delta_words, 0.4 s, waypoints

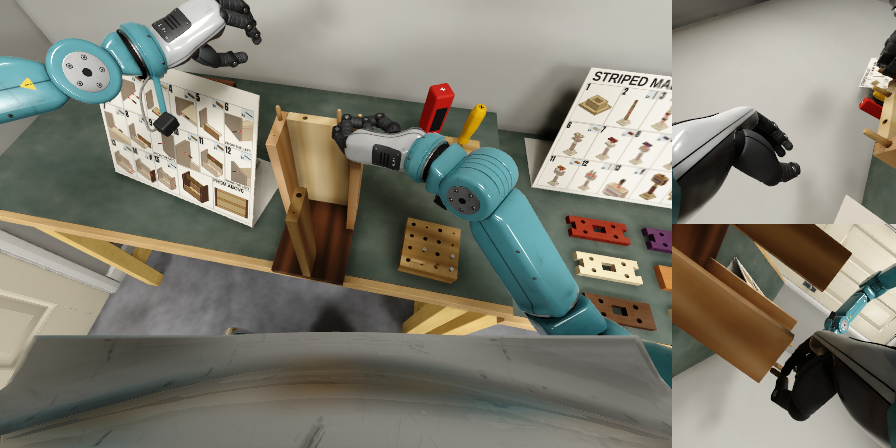R 37 337 377, -15 17 97, -99 1 -16, 0, tips 18 39 106, 19 56 107, 6 45 64. L -143 279 469, 42 65 64, -62 71 -33, 21, tips 15 -29 124, 21 -65 126, 4 -65 126. Base. Head 0 62. Camera 1428, 0 88 47, 100 0 0

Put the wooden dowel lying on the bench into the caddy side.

R right 3 down 1 near 1 tipaway 1 open 1t499503499i500497499m500499501 L right 0 tipaway 0 open 1t500500500i500500500m500500500 B500500500
